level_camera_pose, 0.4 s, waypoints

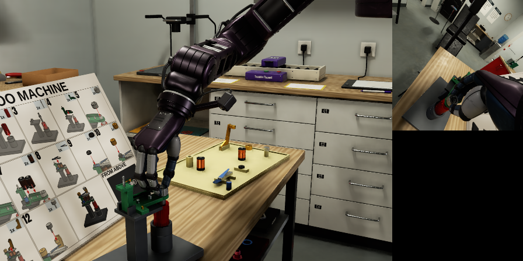R -58 272 652, 0 100 0, -65 0 -76, 13, tips 10 27 103, 21 54 105, 5 52 104, -8 34 48, -18 35 43. Base. Camera 402, 0 27 96, 100 0 0
R486568413500600500435500424013t500500500i500500500m500500500r500500500l500500500 B500500500

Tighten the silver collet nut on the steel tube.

R486567413500600501465501406022t500494500i501506500m500506500r500499501l500499501
